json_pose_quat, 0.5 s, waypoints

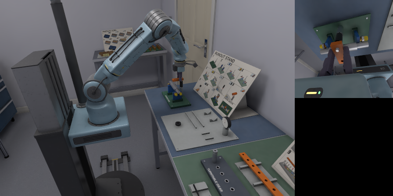R 546 181 140, 0 1 -100, -2 -100 -1, 23. Base. Camera 165 -891 611, 13 88 -46, 98 -19 -8
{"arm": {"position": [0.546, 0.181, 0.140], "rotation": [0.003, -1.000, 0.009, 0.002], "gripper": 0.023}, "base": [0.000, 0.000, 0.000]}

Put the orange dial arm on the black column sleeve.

{"arm": {"position": [0.546, 0.182, 0.130], "rotation": [0.004, -1.000, 0.008, 0.002], "gripper": 0.012}}
